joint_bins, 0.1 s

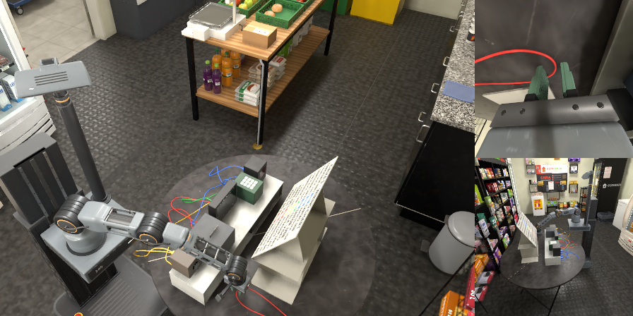R joints -24 80 41 5 58 -75, 627 266 32, -1 8 -100, -100 -10 0, 25. Torso joints 520. Base. Camera 1055 -321 1535, -42 56 -72, 79 61 1

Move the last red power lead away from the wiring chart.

128 132 123 128 129 128 67 128 128 128 128
